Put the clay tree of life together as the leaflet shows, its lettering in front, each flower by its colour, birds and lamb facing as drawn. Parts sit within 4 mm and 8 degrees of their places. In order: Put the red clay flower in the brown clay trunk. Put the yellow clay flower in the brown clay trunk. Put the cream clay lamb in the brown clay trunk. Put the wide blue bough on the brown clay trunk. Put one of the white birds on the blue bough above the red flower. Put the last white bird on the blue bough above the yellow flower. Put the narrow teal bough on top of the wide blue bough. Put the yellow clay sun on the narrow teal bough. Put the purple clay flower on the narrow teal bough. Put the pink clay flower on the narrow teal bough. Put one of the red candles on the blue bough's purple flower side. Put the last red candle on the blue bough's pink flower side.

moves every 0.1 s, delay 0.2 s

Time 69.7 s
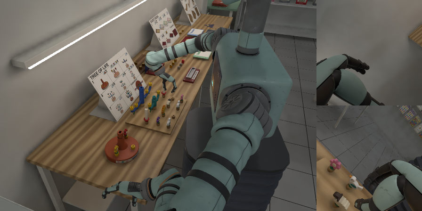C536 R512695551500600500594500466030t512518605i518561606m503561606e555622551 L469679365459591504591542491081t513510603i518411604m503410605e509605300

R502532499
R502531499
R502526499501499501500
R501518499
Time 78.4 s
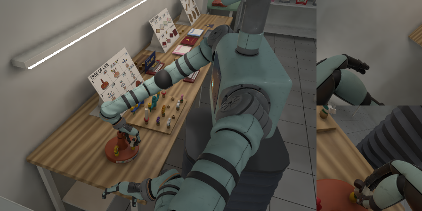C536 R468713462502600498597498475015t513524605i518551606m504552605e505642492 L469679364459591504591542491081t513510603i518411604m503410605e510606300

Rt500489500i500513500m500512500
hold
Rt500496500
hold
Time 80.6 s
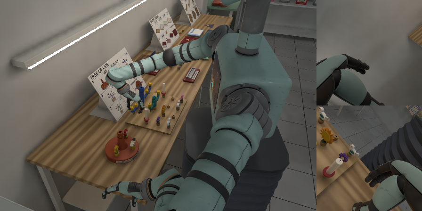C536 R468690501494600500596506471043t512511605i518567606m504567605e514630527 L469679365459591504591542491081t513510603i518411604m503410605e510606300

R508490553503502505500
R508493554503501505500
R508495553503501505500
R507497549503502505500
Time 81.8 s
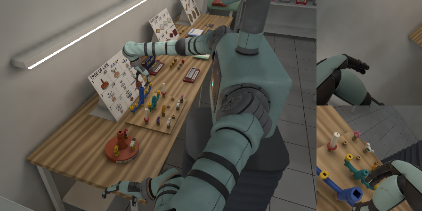C536 R473684554478597508591524467043t512511605i518567606m504567605e530625542 L469679365459591504591542491081t513510603i518411604m503410605e509605300

hold
R501498499
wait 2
R501507499
R501518499
R501526499
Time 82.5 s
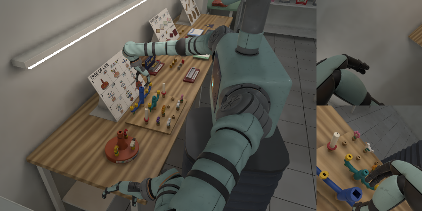C536 R473684553478597508591524467043t512511605i518567606m504567605e530625542 L469679365459591504591542491081t513510603i518411604m503410605e509606300

R502530499
R502526499
R501518499
R501508500501500501500
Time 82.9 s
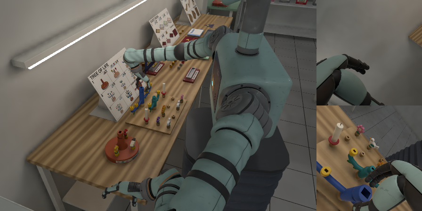C536 R473695553478597508591523467043t512511605i518567606m504567605e528631538 L469679365459591504591542491081t513510603i518411604m503410605e509606300

R501501499
hold
hold
Rt500504500i500497500m500497500
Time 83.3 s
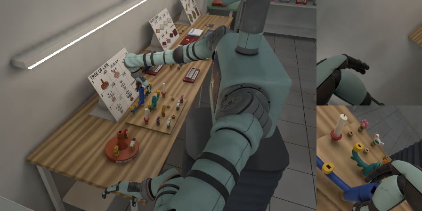C536 R473701553477597508591524467043t512511605i518567606m504567605e527633535 L469679365459591504591542491081t513510603i518411604m503410605e509606300

Rt500506500i500495500m500495500
Rt500506500i500495500m500495500
Rt500505500i500494500m500495500
Rt500505500i500494500m500495500
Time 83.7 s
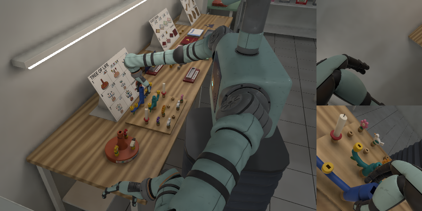C536 R473701553477597509591524467035t512515605i518563606m504563605e527633535 L469679365459591504591542491081t513510603i518411604m503410605e509606300

Ri500494500m500495500
Rt500499500i500494500m499495500
Ri500499500m499495500
Rm500494500
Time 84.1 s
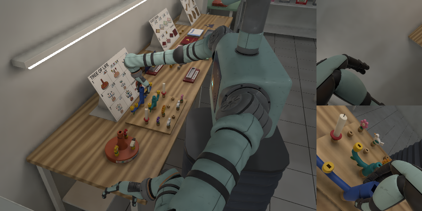C536 R473701553477597509591524467026t512518605i518558606m504557605e527633535 L469679365459591504591542491081t513510603i518411604m503410605e509606300

Rm500494500
Rt501507499i499494499m500499499
Rt501515497i499489497m500498498
R501498500t501517496i499489497m501497498
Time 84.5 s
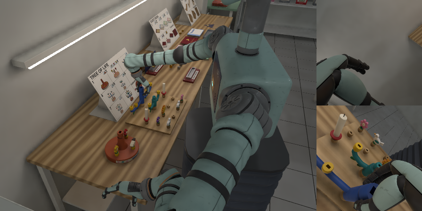C536 R473701553477597509591524467027t512516605i518557606m503553606e527633535 L469679365459591504591542491081t513510603i518411604m503410605e509606300

R501495500m501496498
R501491500m500495498
R501486500m500494498
R501483499
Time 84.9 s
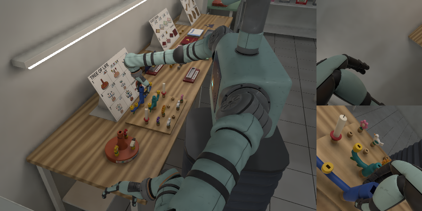C536 R473700553477597509591524467024t512518604i518555606m504554605e527633536 L469679365459591504591542491081t513510603i518411604m503410605e509606300

R501481499t501516497i500489497
R500483500t502518495i500487496
R501489500t502519495i499486496m500493497
Rt502520494i499485495
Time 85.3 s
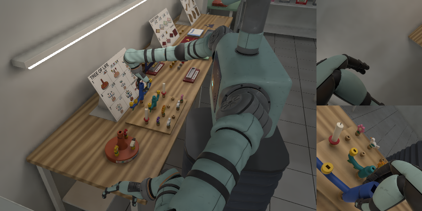C536 R473693553477597509591525467023t512519605i518555606m503554605e529630538 L469679365459591504591542491081t513510603i518411604m503410605e509606300

hold
Rt502519495m501493497
R500497498
R499493490
